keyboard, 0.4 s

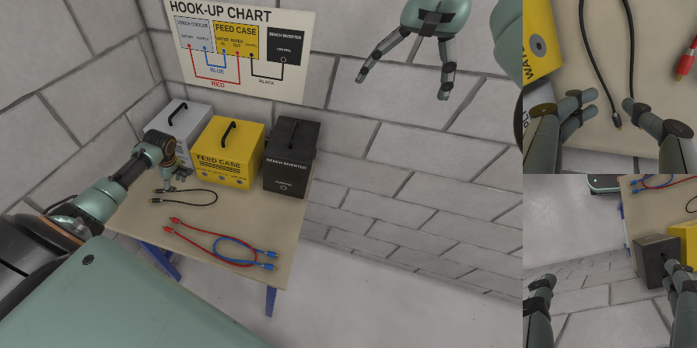R 268 232 425, 0 100 -1, -88 0 47, 126, tips 0 -75 146, 12 74 147, -12 74 147. L -316 697 541, -9 99 14, -32 10 -94, 28, tips 0 23 145, 12 -22 147, -12 -22 147. Base. Camera 1603, 0 77 64, 100 0 0

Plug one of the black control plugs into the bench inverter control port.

L> a66 f26 w13 k1 q16 x1
